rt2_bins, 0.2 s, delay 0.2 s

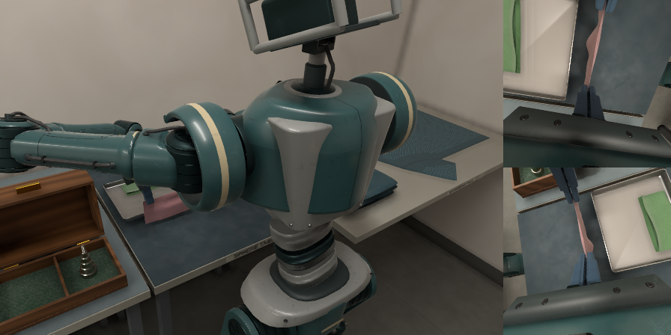R 406 71 102, 0 53 -85, 100 0 0, 2. L 401 204 98, 0 -17 -99, -100 0 0, 2. Base. Camera -458 453 718, 71 -48 -51, -54 -84 5

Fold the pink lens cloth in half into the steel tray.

0 133 128 125 128 131 128 251 133 128 125 128 131 128 249 128 128 128
